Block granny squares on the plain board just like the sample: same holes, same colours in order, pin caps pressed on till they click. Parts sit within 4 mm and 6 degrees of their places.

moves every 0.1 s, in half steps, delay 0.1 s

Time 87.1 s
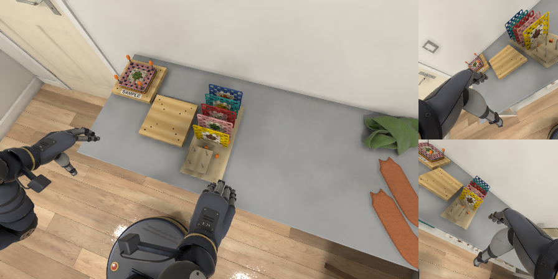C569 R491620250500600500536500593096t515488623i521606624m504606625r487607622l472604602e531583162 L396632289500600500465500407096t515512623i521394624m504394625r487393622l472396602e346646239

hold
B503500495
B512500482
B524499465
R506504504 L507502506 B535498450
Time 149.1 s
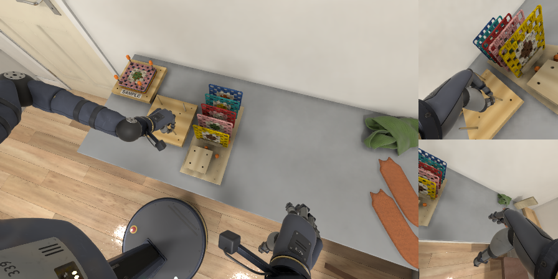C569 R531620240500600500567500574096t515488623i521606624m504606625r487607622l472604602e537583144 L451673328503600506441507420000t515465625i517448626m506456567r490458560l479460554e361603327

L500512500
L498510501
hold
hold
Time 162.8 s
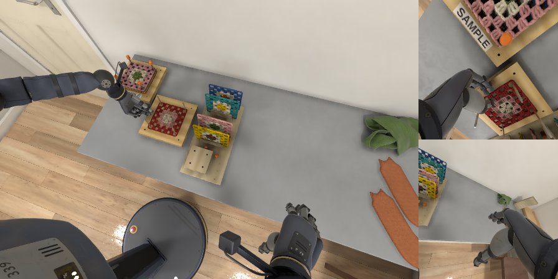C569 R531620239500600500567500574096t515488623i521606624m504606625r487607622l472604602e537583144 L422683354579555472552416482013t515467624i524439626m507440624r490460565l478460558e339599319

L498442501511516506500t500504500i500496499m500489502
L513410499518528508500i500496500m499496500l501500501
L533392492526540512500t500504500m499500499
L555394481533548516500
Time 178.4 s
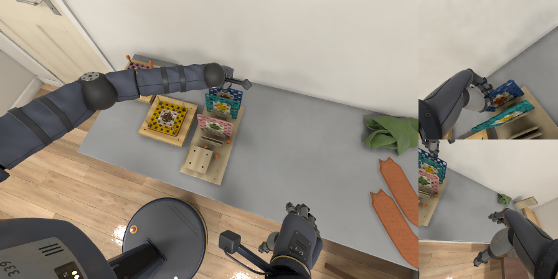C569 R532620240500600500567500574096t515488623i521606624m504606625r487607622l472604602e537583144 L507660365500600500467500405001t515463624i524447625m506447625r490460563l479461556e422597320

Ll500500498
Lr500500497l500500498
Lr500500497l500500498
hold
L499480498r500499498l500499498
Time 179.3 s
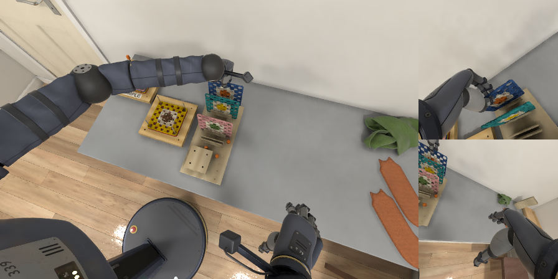C569 R532620240500600500567500574096t515488623i521606624m504606625r487607622l472604602e537583144 L506647365500600501468501405001t515463624i524447625m505447625r490459558l479459552e418591324

L467390510
L448394513492494497500r500499499l500499499
L432404514481484493500e437458531
L420432511468476485500
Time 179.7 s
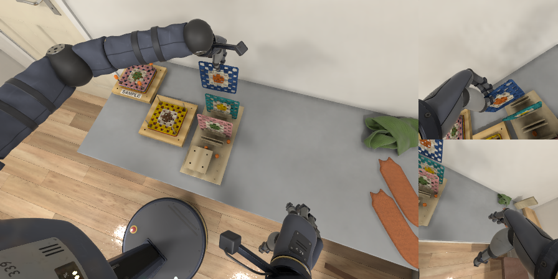C569 R532620240500600500567500574096t515488623i521606624m504606625r487607622l472604602e537583144 L498627367502600497471498404001t515463624i524447625m505447625r490458557l478458551e411584329

L414462508459468480500t501482493r500498499
L412492505452464478500
L412508500451462477500
L411518498451462477500
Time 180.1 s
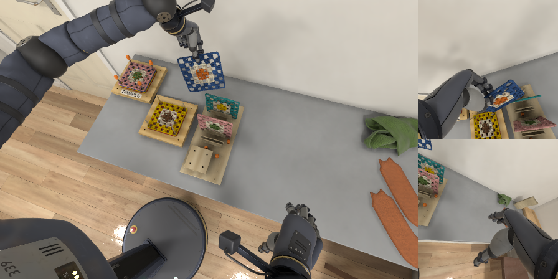C569 R531620240500600500567500574096t515488623i521606624m504606625r487607622l472604602e537583144 L478620367524591467494468406001t515463624i524447625m505447625r490457556l478458551e389584335

L410528496452464475500
L411536492452464475500e397530489
L411542490451462477500e398524483
L412548487451462477500
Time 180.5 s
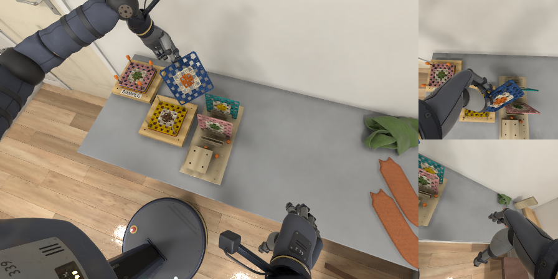C569 R531620240500600500567500574096t515488623i521606624m504606625r487607622l472604602e537583144 L461626365550570449509437423001t515463624i524447625m505447625r490457556l478458551e368590333

L412556484452464475500
L412570478452464475500
L412586475452462475500
L420592472453462477500
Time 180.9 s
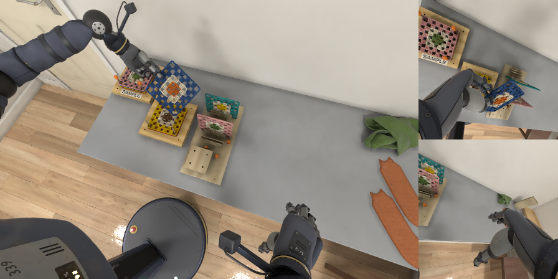C569 R531620240500600500567500574096t515488623i521606624m504606625r487607622l472604602e537583144 L445637361572543446513415450001t515463624i524447625m505447625r490457556l478458551e351594327

L427590468453464477500
L439584466453464477500
L448578471455464478500
L462568477466472482500
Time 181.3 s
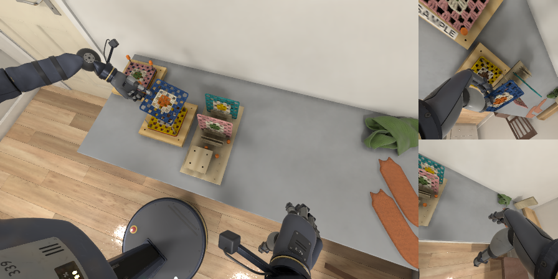C569 R531620240500600500567500574096t515488623i521606624m504606625r487607622l472604602e537583144 L431654355590512459507401485001t515463624i524447625m505447625r490457556l478458551e335596318

L478562484478482487500
L491548492489492494500
L497532497496498498500
L500516500
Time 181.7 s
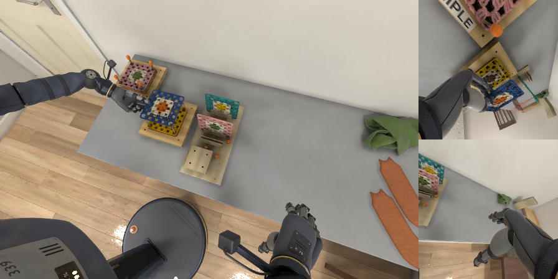C569 R531620240500600500567500574096t515488623i521606624m504606625r487607622l472604602e537583144 L427666353595500469500400500001t515463624i524447625m505447625r490457556l478458551e334603314

hold
hold
L502516499
L504532499503502500500
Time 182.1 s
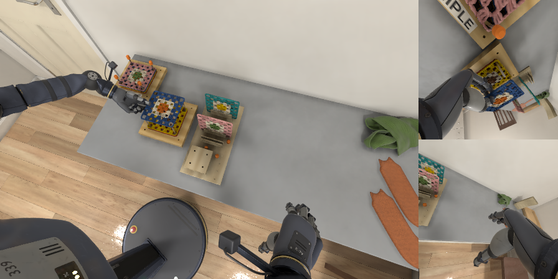C569 R531620240500600500567500574096t515488623i521606624m504606625r487607622l472604602e537583144 L427667353595500469500400500001t515463624i524447625m505447625r490457556l478458551e334604313

L504538499503502503500e517516501
L500534500505500509500t501486495i498507497m500507496
L500530500507500523500t500495499i499502499m500503499
L500528497510500536500t500501500i500499500m500499500
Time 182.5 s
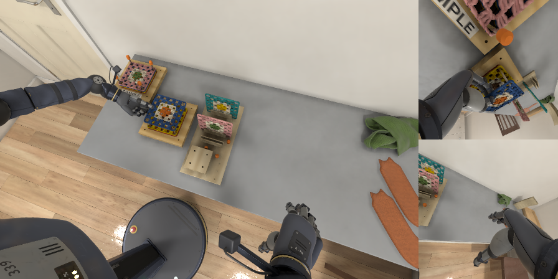C569 R531620240500600500567500574096t515488623i521606624m504606625r487607622l472604602e537583144 L427675353595506468505400497001t515464624i524447625m506447625r490457556l478458551e337607314

L503518500513500539500t500502500i500498500m500498500
L502512499513500536500t500502500i500497500m500497500
L502506499511500528500
L499504498506498519500m500496501
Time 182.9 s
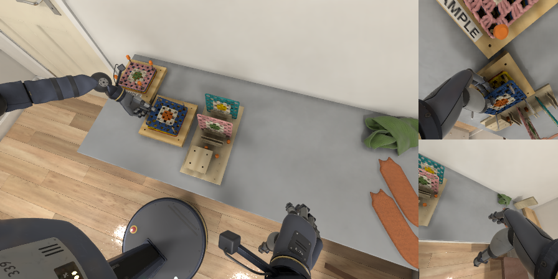C569 R531620240500600500567500574096t515488623i521606624m504606625r487607622l472604602e537583144 L428680352589533469531406488006t515467624i524444625m506447624r490457556l478458551e338602317

L499504498t500500499
L499504498500500503500m500495501
Lm500494501
Lm499493502
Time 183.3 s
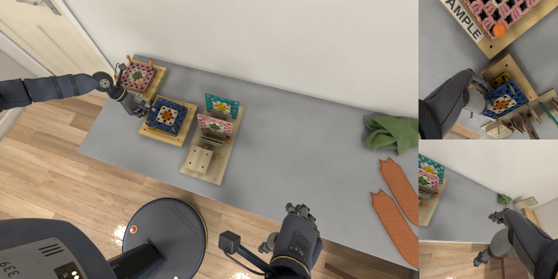C569 R531620240500600500567500574096t515488623i521606624m504606625r487607622l472604602e537583144 L428680352587539471536408486007t514468624i524443625m505447624r490457556l478458551e339600318

L496504498t501501500i501498500m499491503
L484506503t501502500m499490503
L471508506m500489503
L470508505t500499500m500490503
L477506504m500496501
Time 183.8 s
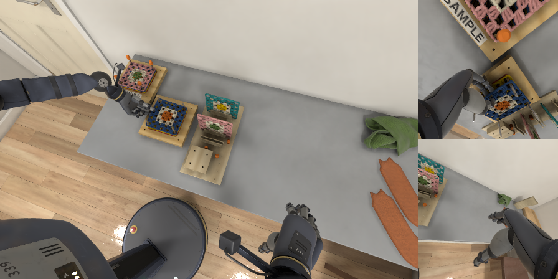C569 R532620240500600500567500574096t515488623i521606624m504606625r487607622l472604602e537583144 L425681353587539471537408486013t515469624i525441625m505440625r490457556l478458551e337600318

Lm500499500
L496502501m501500500
Lm501501500
hold
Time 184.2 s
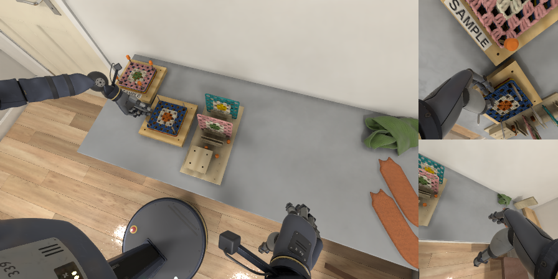C569 R532620240500600500567500574096t515488623i521606624m504606625r487607622l472604602e537583144 L422681354587539471536408486012t515467624i525441625m505439626r490457556l478458551e336599318

Lm500501500
L500486500504504502500m500501500
L501458502510512505500m500502500
L508428501518522508500t500504501i499495501m500495500r500501502l500501501
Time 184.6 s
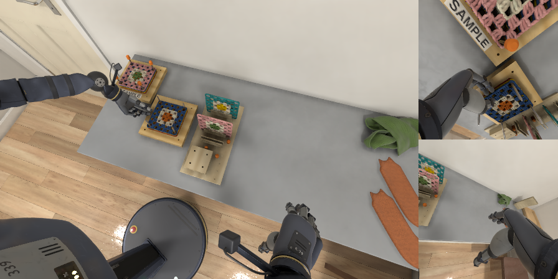C569 R531620240500600500567500574096t515488623i521606624m504606625r487607622l472604602e537583144 L421680354586540470537409484012t515467624i525441625m506440626r490457556l478458551e335597318

L524404495529534515500i499494501r500502506l501502505
L542398487535542520500r500502504l500502504
L561408484538548520500t500502500i500497500m501498500r500502507l501502506
L575422483540550521500
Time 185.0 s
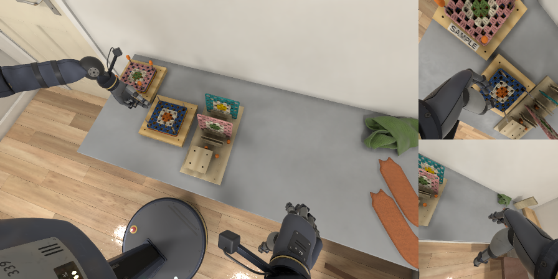C569 R531620240500600500567500574096t515488623i521606624m504606625r487607622l472604602e537583144 L427661352571557460539420455020t515471625i524436626m506435626r490459560l478460555e336591321

L584434480541550520500r500501505l501501504
L589444478541548520500r500500502e578516535
L597456471541548520500e595518536
L607468465542550521500r500500501e611520533
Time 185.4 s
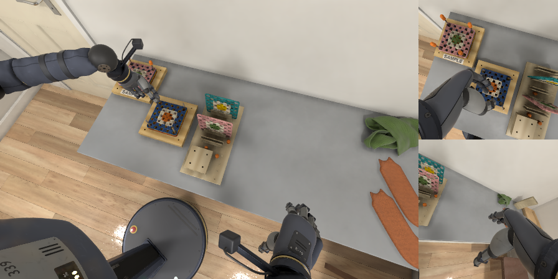C569 R531620240500600500567500574096t515488623i521606624m504606625r487607622l472604602e537583144 L444648347545579459526444421022t515472624i524435625m507435626r490460565l479461559e353594328

L615480458541550523500e627520527
L624486456540548521500e636514520
L625492458541548520500
L618498459538544520500
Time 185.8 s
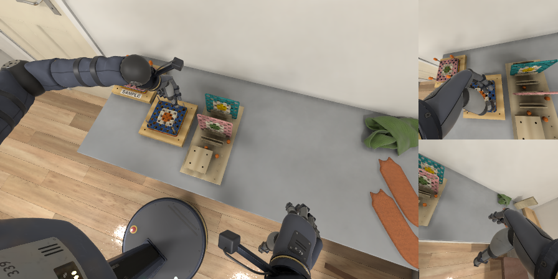C569 R531620240500600500567500574096t515488623i521606624m504606625r487607622l472604602e537583144 L465644340522593471503470405022t515472624i524435625m507435626r490460566l479461559e374597332

L605508462533538516500
L589516468526532512500
L571522475521524509500e575500483
L554520483514516507500e555500484
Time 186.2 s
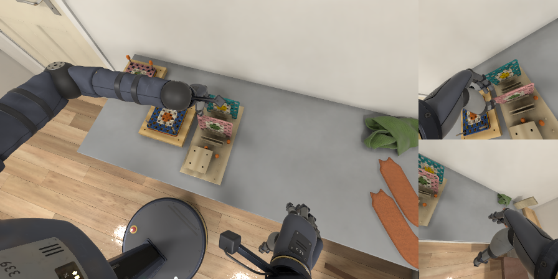C569 R532620240500600500567500574096t515488623i521606624m504606625r487607622l472604602e537583144 L489646332503600494475495403022t515472624i524435625m507435626r490460566l479461559e403598328

L535516488508510503500e535500488
L520508493506506500500
L509504498
hold
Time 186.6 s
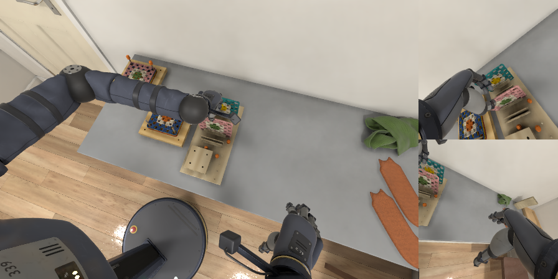C569 R532620240500600500567500574096t515488623i521606624m504606625r487607622l472604602e537583144 L495649330500600500468500405022t515472624i524435625m507435626r490460566l479461559e408598327

L497500500500500500500
hold
L498508501
L498526501
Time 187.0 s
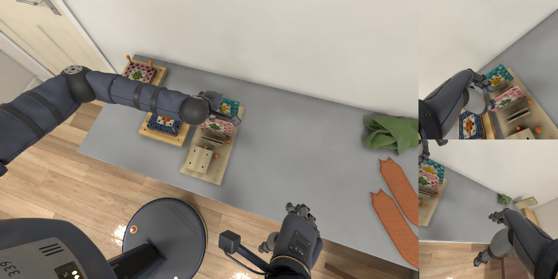C569 R531620240500600500567500574096t515488623i521606624m504606625r487607622l472604602e537583144 L496649330500600500468500405022t515472624i524435625m507435626r490460566l479461559e409598326

L498538501
L500540500
L500536497
L500526497
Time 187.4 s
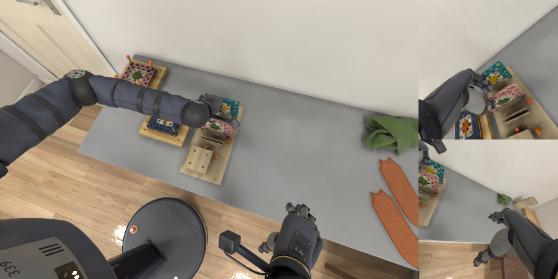C569 R531620240500600500567500574096t515488623i521606624m504606625r487607622l472604602e537583144 L495657330500600500468500405022t515472624i524435625m507435626r490460566l479461559e409602325

L500516500
hold
hold
Lt500497500i500504500m500504500
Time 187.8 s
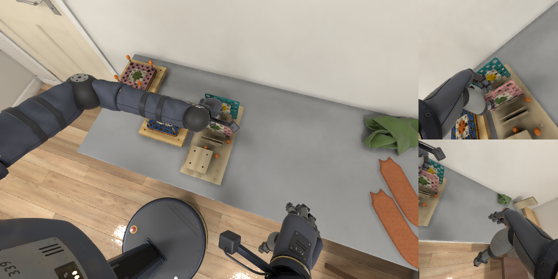C569 R532620240500600500567500574096t515488623i521606624m504606625r487607622l472604602e537583144 L495660330500600500468500405022t515472624i524435625m507435626r490460566l479461559e408603324

Lt500495500i500505500m500506500
Li500505500
Lt500496500i500506500m500506500
Lt500496500i500505500m500506500
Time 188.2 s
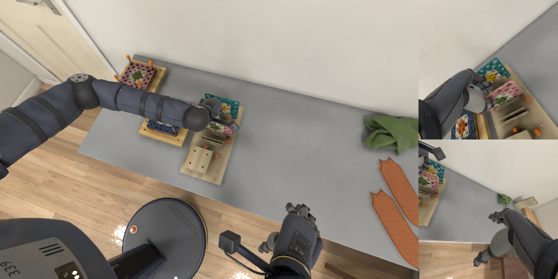C569 R532620240500600500567500574096t515488623i521606624m504606625r487607622l472604602e537583144 L496660330500600500468500405012t515467624i524439626m507440626r490460566l479461559e408603324

Lt500496500i500506500m500506500
Lt500496500i500506500m500506500
Lt500501500i500506500m500501499
Lt500494498i499503499m499504498r500500499
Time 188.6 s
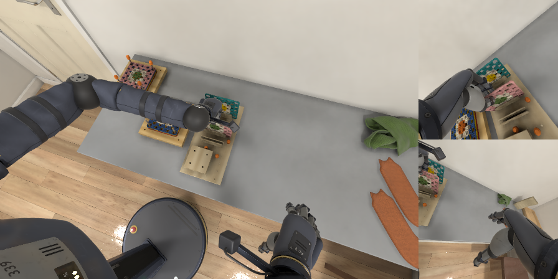C569 R531620240500600500567500574096t515488623i521606624m504606625r487607622l472604602e537583144 L496660330500600500468500405004t515465625i524445626m507446626r490460566l479461559e408603324

Lt501485495i498505497m499506496r500500497l500499498
Lt502477491i497506496m499509495l501500497
Lt502479492i498507496r500500497
Li498509496m499510495r500500497l501500497
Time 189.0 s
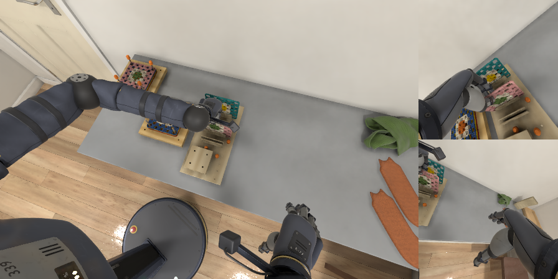C569 R532620240500600500567500574096t515488623i521606624m504606625r487607622l472604602e537583144 L496660330500600500468500405002t515463624i523446625m506447625r490460564l479461558e408603324

Lr500500497
Lr500500497l500500498
L500498500r500500497l500500498
L497476500
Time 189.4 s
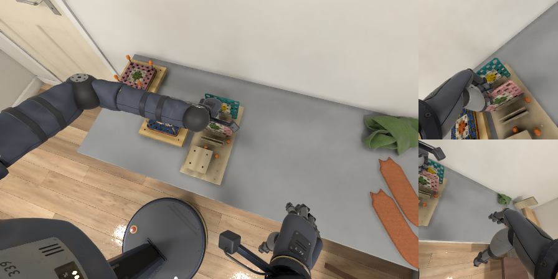C569 R531620240500600500567500574096t515488623i521606624m504606625r487607622l472604602e537583144 L496660330500600500468500405001t515463624i523446625m505447625r490460560l479461554e408603324

L497448500
L493422504r500499498l500499498e494462518
L485408505e490454522
L471396512e477450525
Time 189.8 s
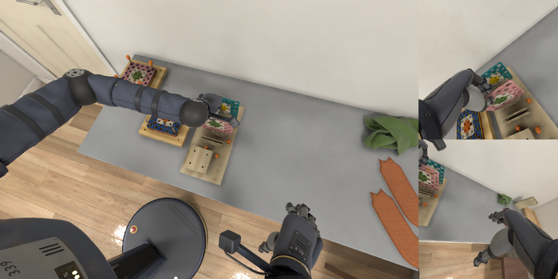C569 R532620240500600500567500574096t515488623i521606624m504606625r487607622l472604602e537583144 L495650330500600500468500405001t515463624i523446625m505447625r491460558l479461553e408599326

L456394517497500500500t502481493r499499499l500499499e463450527
L440400528489492496500
L429414538479484491500
L425444544468474485500r500498499l500499500
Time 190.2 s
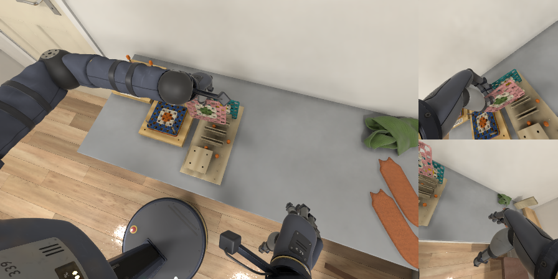C569 R532620240500600500567500574096t515488623i521606624m504606625r487607622l472604602e537583144 L484626335503600496471496404001t515463624i523446625m505447625r490459557l478459551e396587333

L423474543459468480500
L426494540453464477500
L426504537452462475500e404510496
L427518535452462475500e403512489
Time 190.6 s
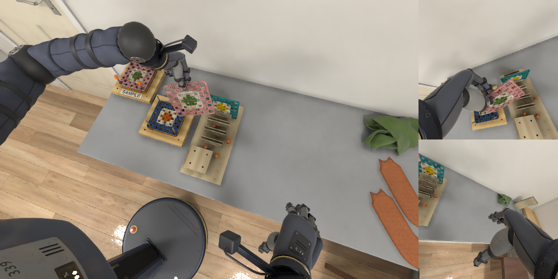C569 R531620240500600500567500574096t515488623i521606624m504606625r487607622l472604602e537583144 L471620342519594472489474404001t515463624i523446625m505447625r490457556l478458551e381589335

L425528533453464477500e402512482
L426544530453464477500
L426558527453464477500
L426570525453464477500
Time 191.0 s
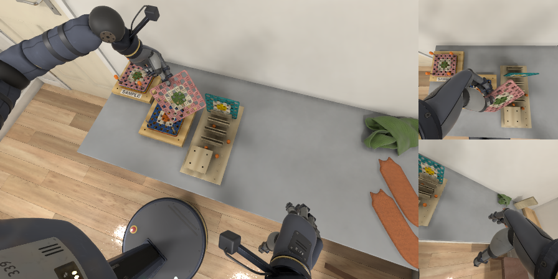C569 R531620240500600500567500574096t515488623i521606624m504606625r487607622l472604602e537583144 L456626348545575451507442419001t515463624i523446625m505447625r490457556l478458551e360591331

L426572522453462477500
L428572515453462477500
L433570508453464477500
L439570503455464476500
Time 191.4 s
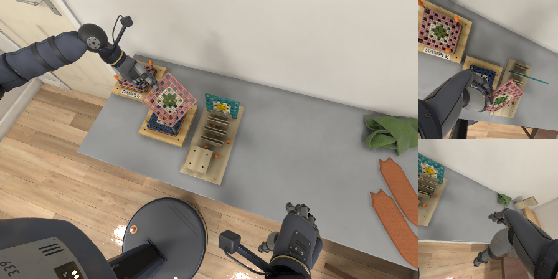C569 R531620240500600500567500574096t515488623i521606624m504606625r487607622l472604602e537583144 L442640353570546445514416447001t515463624i523446625m505447625r490457556l478458551e342593324

L443570499455462476500
L452572494453462477500
L462570490456466477500
L477566491467474484500
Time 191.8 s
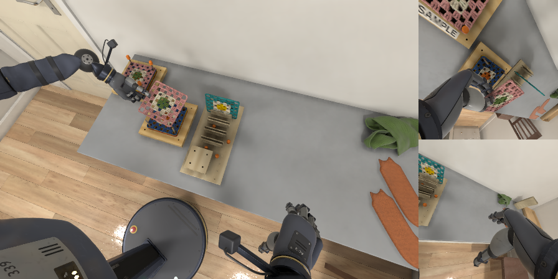C569 R531620240500600500567500574096t515488623i521606624m504606625r487607622l472604602e537583144 L430655353591511459506401486001t515463624i523446625m505447625r490457556l478458551e333597316

L487558498481484490500
L494544500490492495500
L499530498
L500516497
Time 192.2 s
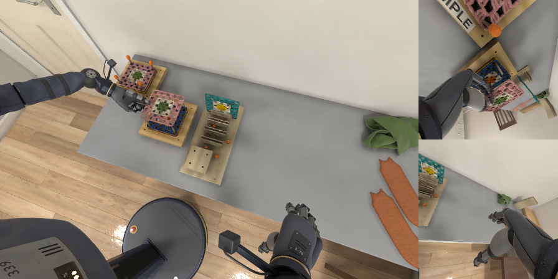C569 R531620240500600500567500574096t515488623i521606624m504606625r487607622l472604602e537583144 L427666353595500469500400500001t515463624i523446625m505447625r490457556l478458551e334604313

hold
Lt501481493i498509497
hold
L500502500
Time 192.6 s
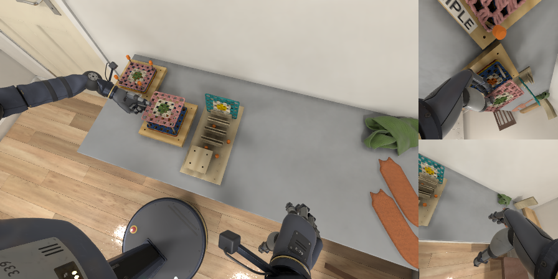C569 R531620240500600500567500574096t515488623i521606624m504606625r487607622l472604602e537583144 L427668353595500469500400500001t515463624i523446625m505447625r490457556l478458551e334604313

L498514501503502500500
L498530501507504502500e511510504
L497536500508504509500
L498534501509502516500t500485494i499507497m500508496
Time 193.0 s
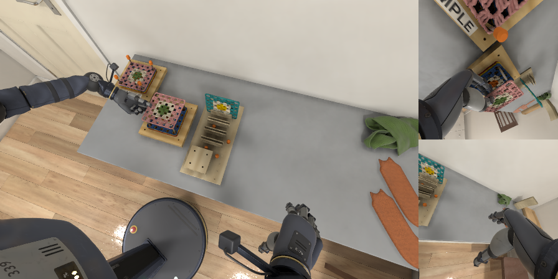C569 R531620240500600500567500574096t515488623i521606624m504606625r487607622l472604602e537583144 L427671353595501467501400498001t515463624i523446625m505447625r490457556l478458551e336606314

L499528498509500529500t500494498i500503499m500503499
L500522497510500536500t500501500i500499500m500499500
L499512498510500533500t500502500i500497500m500498500
L502506499508500522500t500503500i500496500m500496500
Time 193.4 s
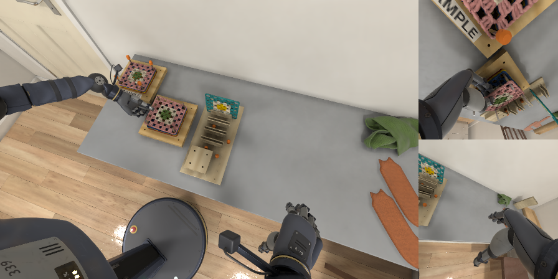C569 R531620240500600500567500574096t515488623i521606624m504606625r487607622l472604602e537583144 L426678353592521467519402490003t514464624i524446625m505447625r490457556l478458551e337603316

L499506498505500512500i500496500
Lm500494501
Lm500493502
Lm500492502
